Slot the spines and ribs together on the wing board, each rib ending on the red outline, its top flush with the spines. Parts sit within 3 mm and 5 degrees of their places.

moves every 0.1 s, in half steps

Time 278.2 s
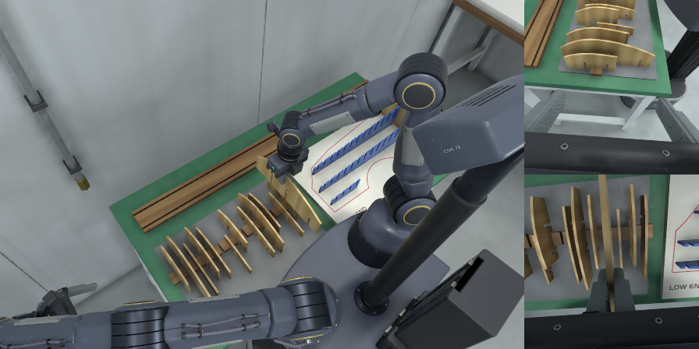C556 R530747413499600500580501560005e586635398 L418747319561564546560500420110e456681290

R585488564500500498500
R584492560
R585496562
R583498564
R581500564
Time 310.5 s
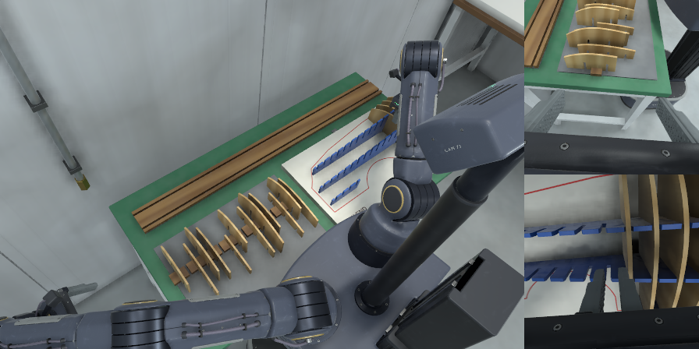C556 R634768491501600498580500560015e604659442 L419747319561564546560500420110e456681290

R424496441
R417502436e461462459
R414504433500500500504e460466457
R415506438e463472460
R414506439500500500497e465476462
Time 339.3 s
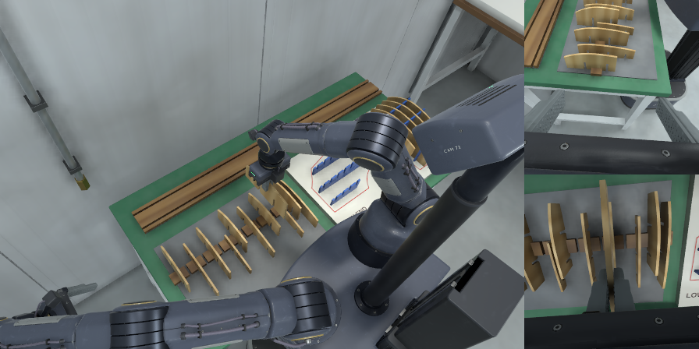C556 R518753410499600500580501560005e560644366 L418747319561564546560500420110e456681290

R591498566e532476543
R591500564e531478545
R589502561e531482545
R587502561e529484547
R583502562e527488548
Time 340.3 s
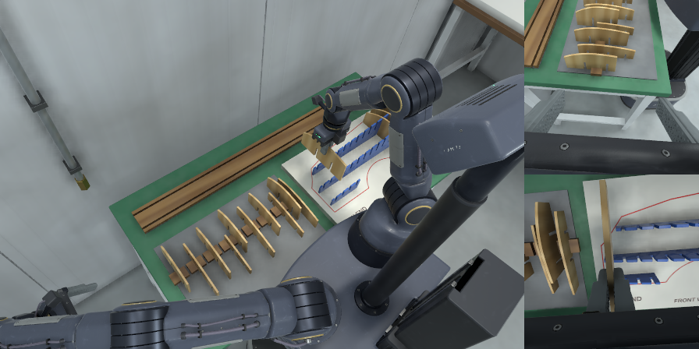C556 R565753445500600499580501560005e578636394 L418747319561564546560500420110e456681290

R584500568
R584500566
R585500564
R589500563
R589500561
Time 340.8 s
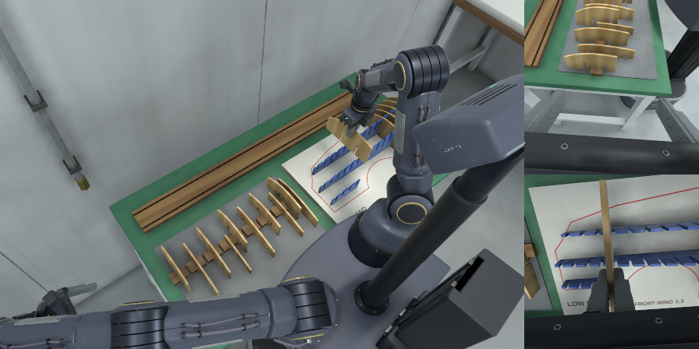C556 R588753463500600500580501560005e587638408 L418747319561564546560500420110e456681290

R589498565e519516549
R584496566e512520549
R584496568e516524552
R586496569e517528555
R581496562e516530552
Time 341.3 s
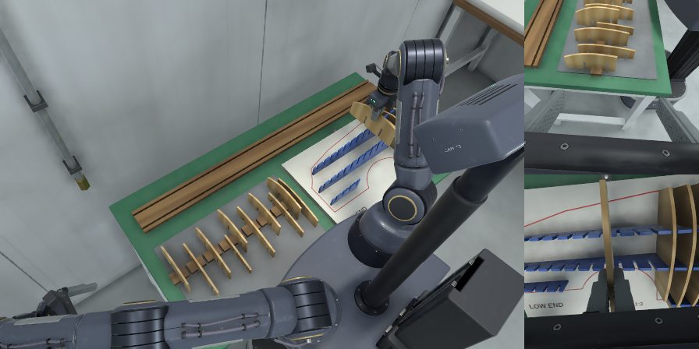C556 R611753481500600499580501560005e593644422 L419747319561564546560500420110e456681290

R575498554
R562502545
R552506537
R534514523
R520520514
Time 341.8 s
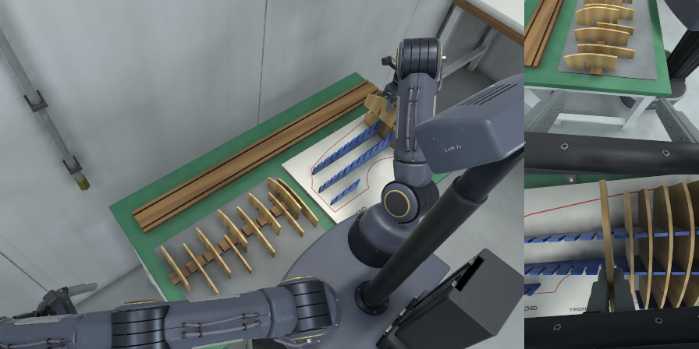C556 R624755491500600500580500560005e597651433 L419747319561564546560500420110e456681290

R509522506
R504518503
R502510500
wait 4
R500500498
hold
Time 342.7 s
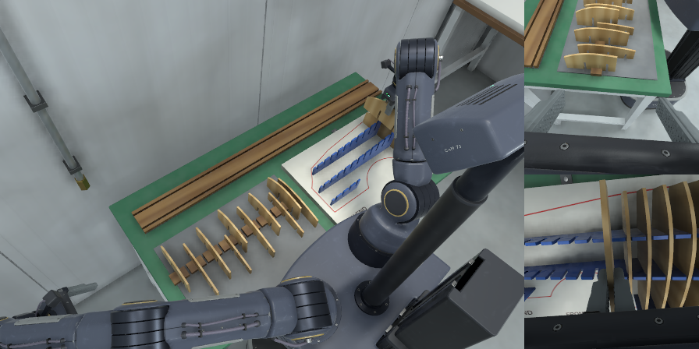C556 R625758492500600500580500560005e597653436 L419747319561564546560500420110e456681290

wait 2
R501500496
R502504492
R504508491498500500500
R504510493
R503510496
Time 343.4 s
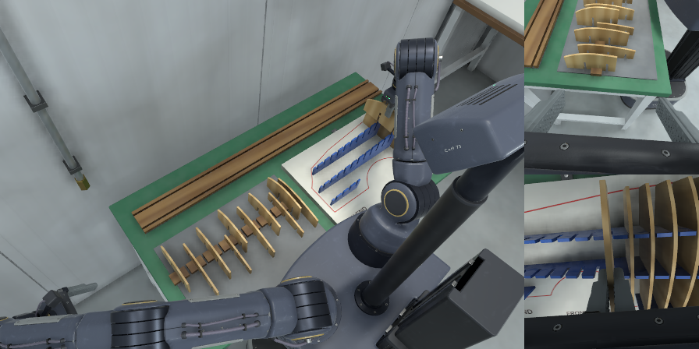C556 R625760491500600499580500560005e597653436 L419747319561564546560500420110e456681290

R502510498
R502510498
R502510498
R502510498
R500510500
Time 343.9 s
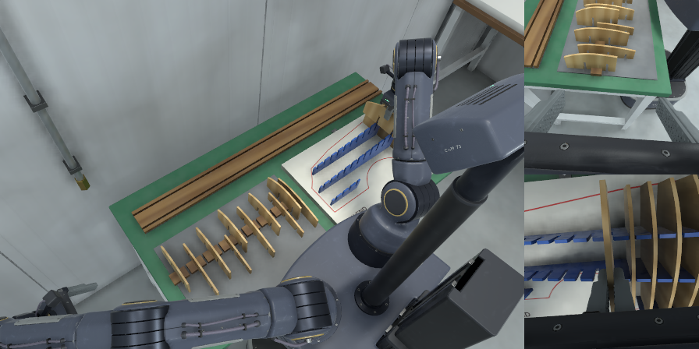C556 R625763490500600499580501560005e597655437 L419747319561564546560500420110e456681290

R498512500
R500510498
R502510498
R502510498
R502510498
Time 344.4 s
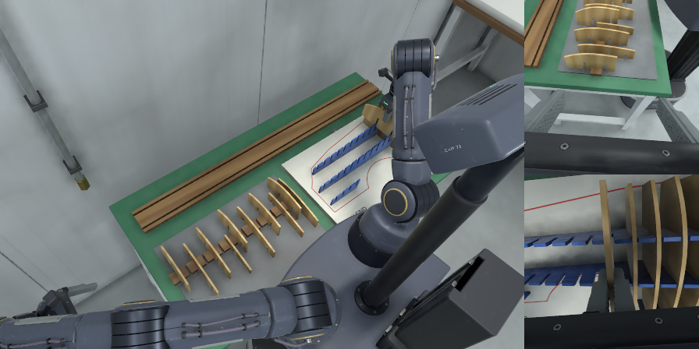C556 R625766490500600499580501560005e597656439 L419747319561564546560500420110e456681290

R502508498
R503508496
R501508496
R501510496
R503512496
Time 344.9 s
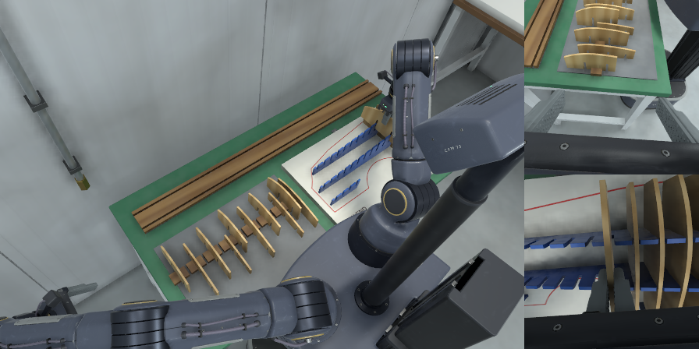C556 R624769490500600499580500560005e597657440 L419747319561564546560500420110e456681290

R502512498
R502510498
R502508498
R502506498
hold
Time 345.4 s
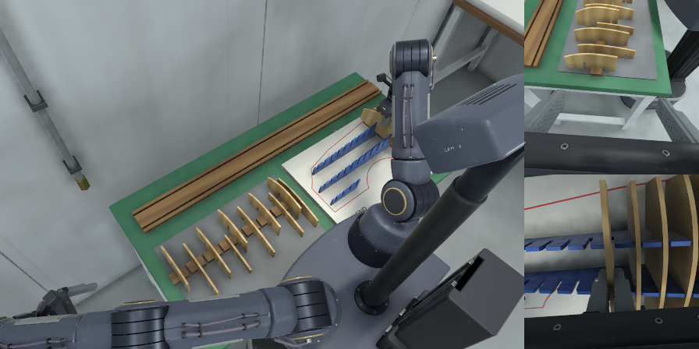C556 R624772490500600499580501560005e597659441 L419747319561564546560500420110e456681290

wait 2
R502500498
R504502501500500500500
R506506501
R504506501e493508507
R502508500
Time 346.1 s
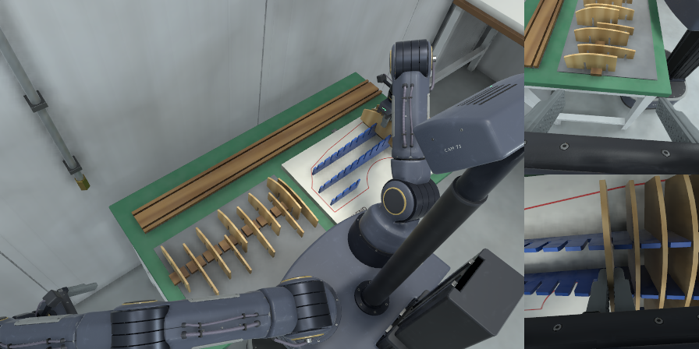C556 R625773490500600499580501560005e597659442 L419747319561564546560500420110e456681290

R502508498
R502510498
R500510498
R500510498
R500510498500500500500
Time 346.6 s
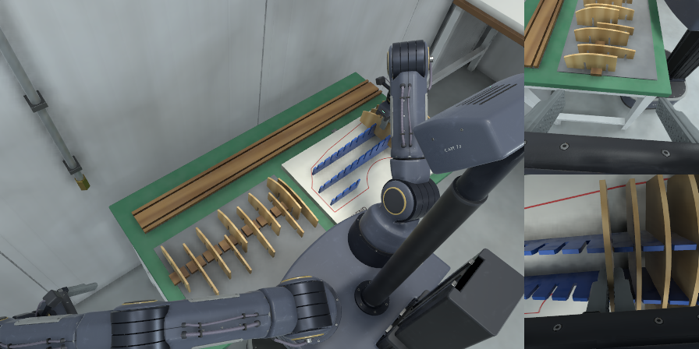C556 R625776490500600499580500560005e597661444 L419747319561564546560500420110e456681290

R502510498
R502510498
R502510498
R502510500
R502510500
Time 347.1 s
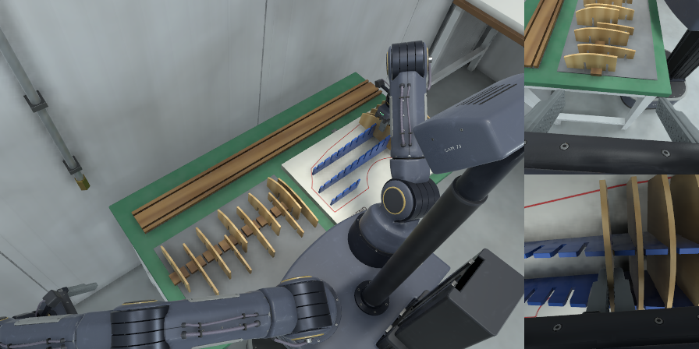C556 R625779490500600500580500560005e597663445 L419747319561564546560500420110e456681290

R502508500
R500508500
R500510500
R502510500
R502510500
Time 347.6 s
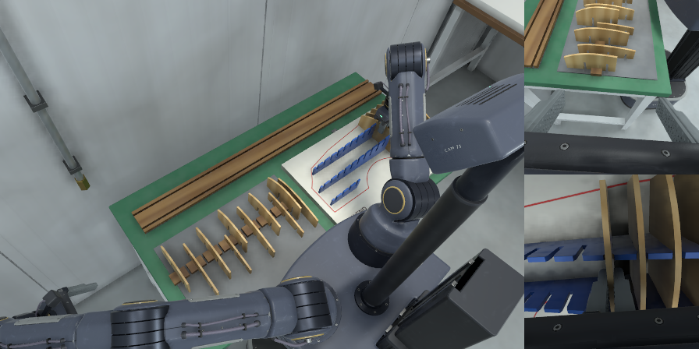C556 R625782490500600499580500560005e597665446 L419747319561564546560500420110e456681290

R500508498
R502506498
R502504498
hold
R500502498
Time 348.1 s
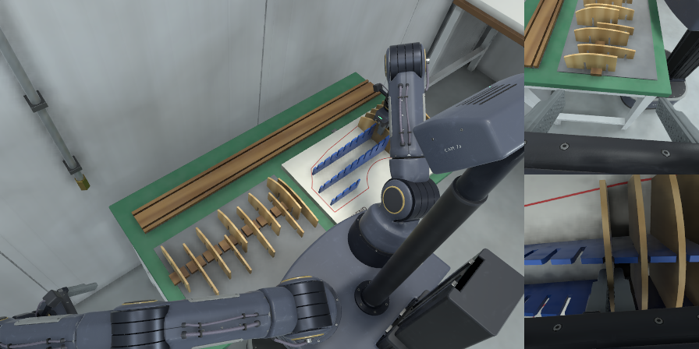C556 R625783490500600499580500560005e597666447 L419747319561564546560500420110e456681290

R502504498
R502504498
R502506498
hold
hold
R502500500
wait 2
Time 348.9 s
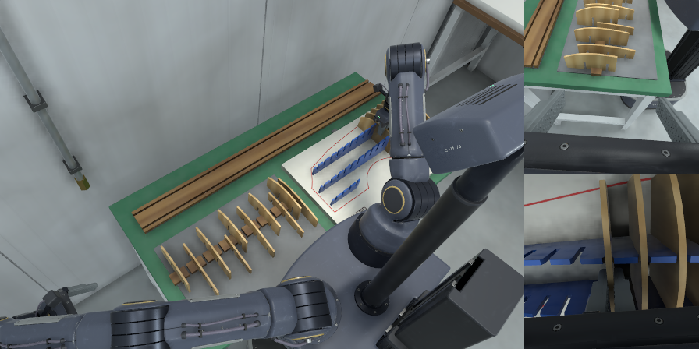C556 R625784490500600500580500560005e598666447 L419747319561564546560500420110e456681290

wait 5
R502500498500500500514
R502500498500500500511
hold
hold
hold
hold
R500496500
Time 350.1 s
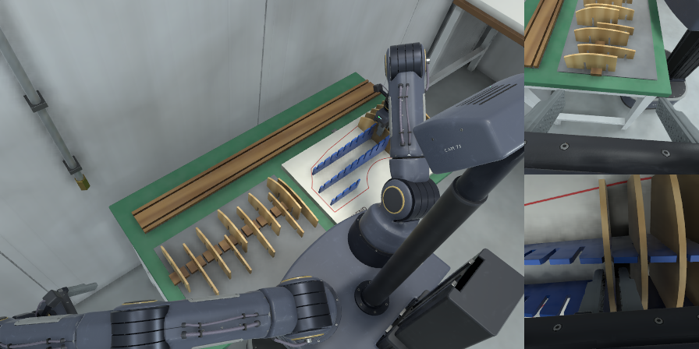C556 R625784490500600499580500560016e598666447 L419747319561564546560500420110e456681290

R500490502
R502478502
R504462499
R501450494
R485450483
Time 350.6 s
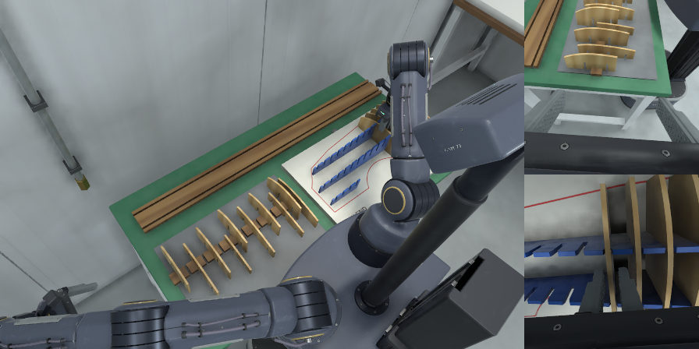C556 R625776490500600500580500560016e598661444 L419747319561564546560500420110e456681290

R465458470
R442480453
R424496441500500500504
R417500438e458472459
R418498440e456476458
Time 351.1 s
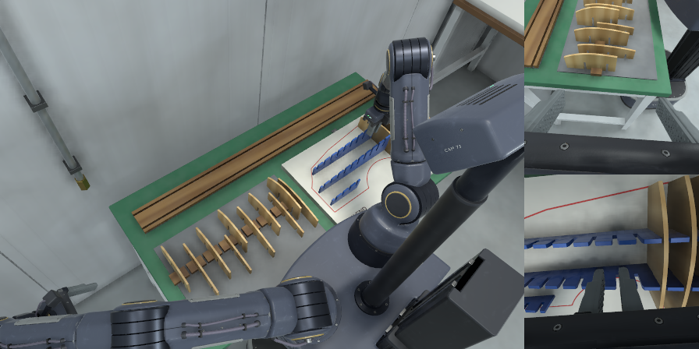C556 R609771478500600500580500560020e590651432 L419747319561564546560500420110e456681290

R422500441e461478461
R425504440e465482462
R425506438e463486464
R425506440e461488463
R422504441500500502503e459490461
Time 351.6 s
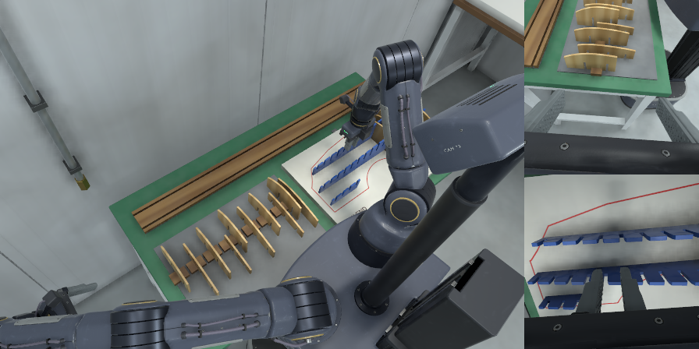C556 R587772462500600500580500560020e580646422 L418747319561564546560500420110e456681290

R420504441
R420502445
R418504444500500500497
R420504443
R425504440
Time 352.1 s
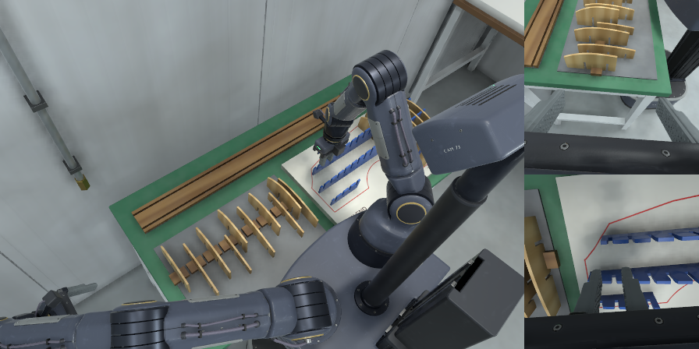C556 R565773446500600500580500560023e567645409 L418747319561564546560500420110e456681290

R424504441
R424502443500500502503e454508444
R426502444
R424504441
R430510445500500500496
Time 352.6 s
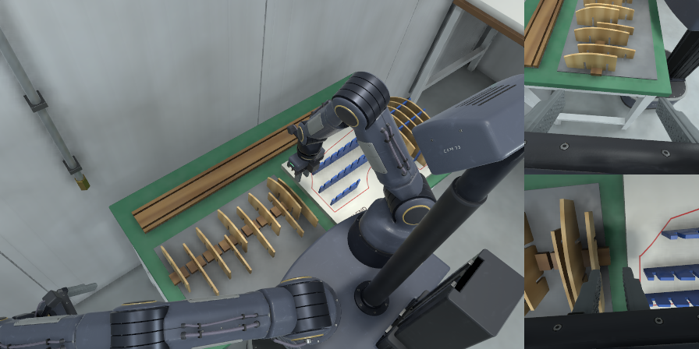C556 R543774431500600500580500560025e556647394 L418747319561564546560500420110e456681290

R442518453
R461534470
R480548486500498502506
R491552494
R496544497
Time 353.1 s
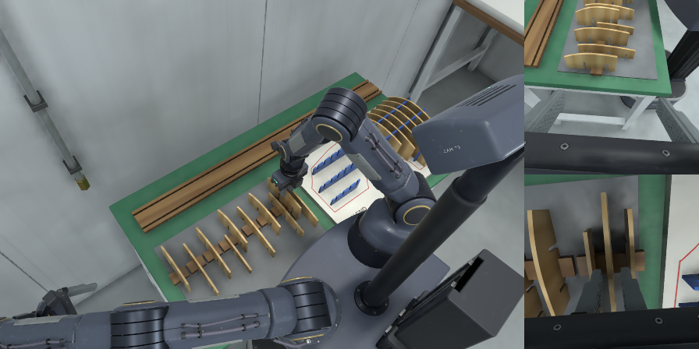C556 R533784423500600501580499560021e546655392 L418747319561564546560500420110e456681290

R500534498
R500522498
R500510498
hold
hold
hold
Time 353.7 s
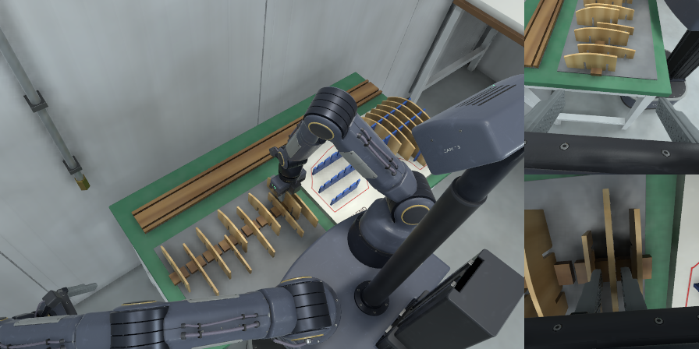C556 R533790423500600500580500560021e544658396 L418747319561564546560500420110e456681290

hold
hold
R504498503
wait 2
R502500498500502500496
R504498499498502502500
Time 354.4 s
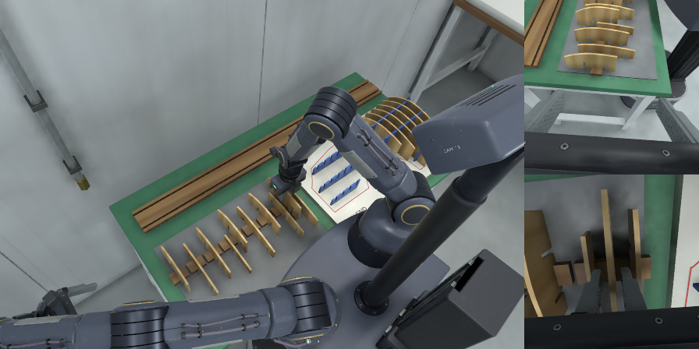C556 R533790423500600500580500560021e544658396 L418747319561564546560500420110e456681290

R504496499
R504496499498500500506
hold
hold
R502500500500500500495
hold
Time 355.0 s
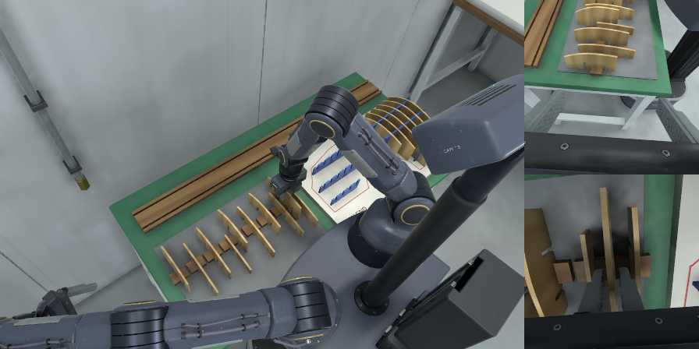C556 R533789423500600499580501560017e544658397 L418747319561564546560500420110e456681290

hold
R502498500502500502505
R502498500502500502487
R502498500500500500500
hold
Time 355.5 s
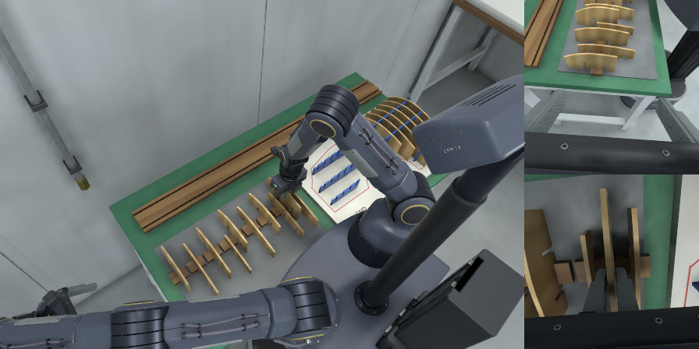C556 R533789423500600499580501560006e545658397 L418747319561564546560500420110e456681290

hold
hold
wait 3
R504488499
R504474499e507486477
R502460498
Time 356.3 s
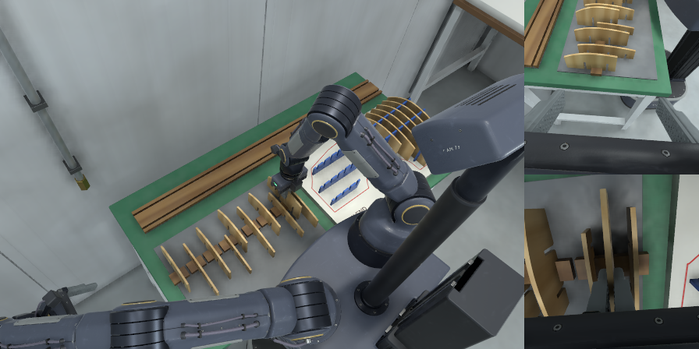C556 R534787423500600499580501560005e546656394 L418747319561564546560500420110e456681290

R502450500
R507438504
R514430509
R534436523
R555446540
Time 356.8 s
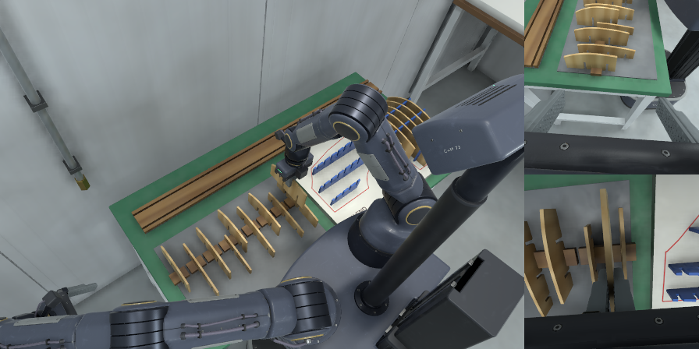C556 R537770425499600499580501560005e556646387 L418747319561564546560500420110e456681290

R567456553
R574460558e544478523
R578462559
R582466560
R584474560
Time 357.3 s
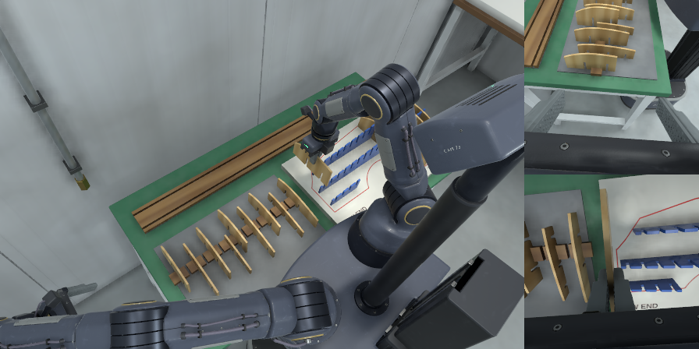C556 R557759441499600499580501560005e570639394 L418747319561564546560500420110e456681290

R584482560
R587488563e534498542
R587490565e530504545
R587492563
R586496561
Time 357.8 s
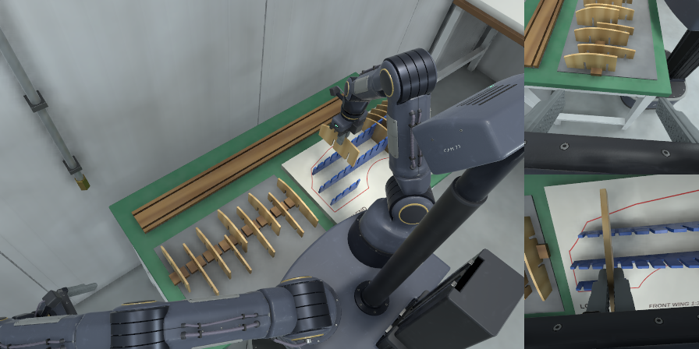C556 R577756456499600499580501560005e581638406 L418747319561564546560500420110e456681290

R585498562
R589498565
R587498563e522520552
R585500562e518524553
R578502557e518526551
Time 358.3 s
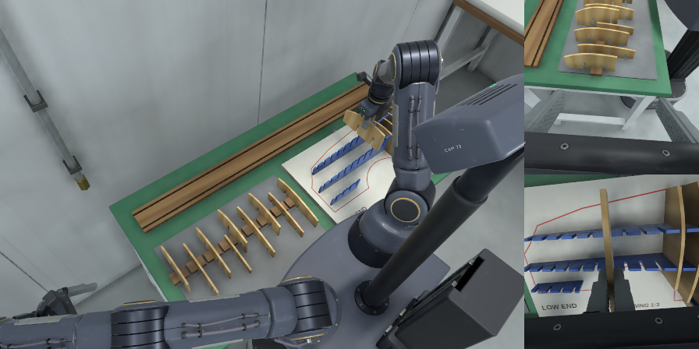C556 R602756474499600499580501560005e589643420 L419747319561564546560500420110e456681290

R573502554e519526547
R560504545
R548506536
R534514523
R520520512
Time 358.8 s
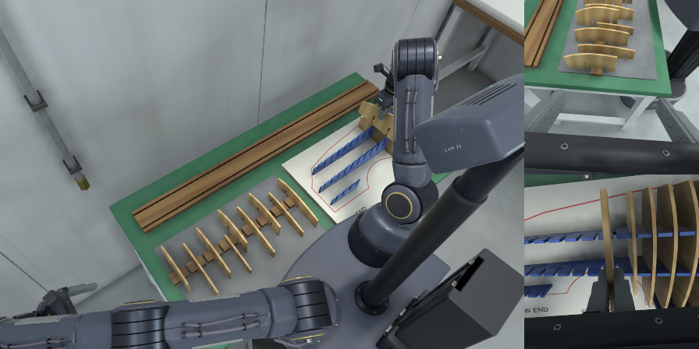C556 R617758485499600499580501560005e593649431 L419747319561564546560500420110e456681290

R511520506
R504518503
R502512500
hold
hold
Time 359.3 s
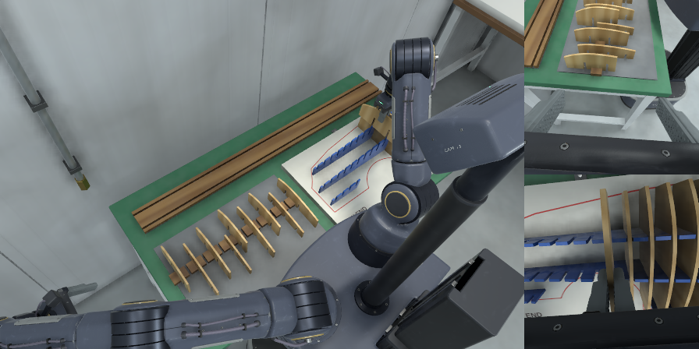C556 R618762487500600499580501560005e594652434 L419747319561564546560500420110e456681290

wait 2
R498502500500498500500
R498508500
R500512500
R502510498
R502510498
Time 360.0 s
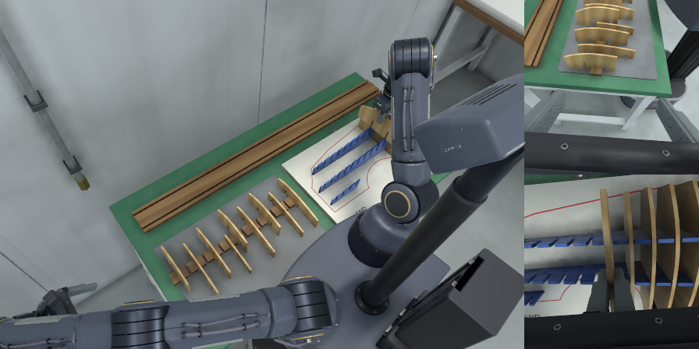C556 R618764487500600499580501561005e593653435 L419747319561564546560500420110e456681290

R502510498
R502510500
R502510500
R502510500
R500510498
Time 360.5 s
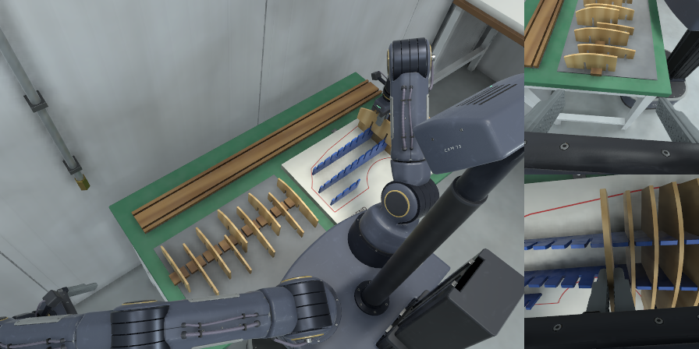C556 R618767487500600499580501561005e593654437 L419747319561564546560500420110e456681290

R500510498
R500510498
R502508500
R502508500
R502510502
